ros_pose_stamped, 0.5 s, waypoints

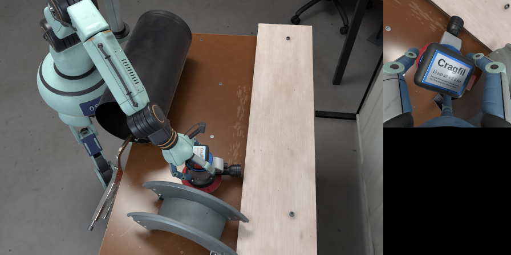R 613 88 79, 31 35 -88, 75 -66 0, 89, tips 0 -68 149, 42 24 147, -35 20 147. Camera 1111 -201 1065, -51 29 -81, 58 81 -8
pose: {position: {x: 0.6130, y: 0.0881, z: 0.0794}, orientation: {x: -0.884, y: -0.402, z: -0.219, w: 0.099}}
gripper: {position: 0.0886}
thumb: {thumb_x: 0.0000, thumb_y: -0.0684, thumb_z: 0.1485}
index: {index_x: 0.0415, index_y: 0.0237, index_z: 0.1474}
middle: {middle_x: -0.0353, middle_y: 0.0202, middle_z: 0.1475}

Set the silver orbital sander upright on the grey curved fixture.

pose: {position: {x: 0.6130, y: 0.0885, z: 0.0794}, orientation: {x: -0.884, y: -0.402, z: -0.219, w: 0.099}}
gripper: {position: 0.0499}
thumb: {thumb_x: 0.0000, thumb_y: -0.0386, thumb_z: 0.1469}
index: {index_x: 0.0238, index_y: 0.0142, index_z: 0.1456}
middle: {middle_x: -0.0193, middle_y: 0.0112, middle_z: 0.1461}
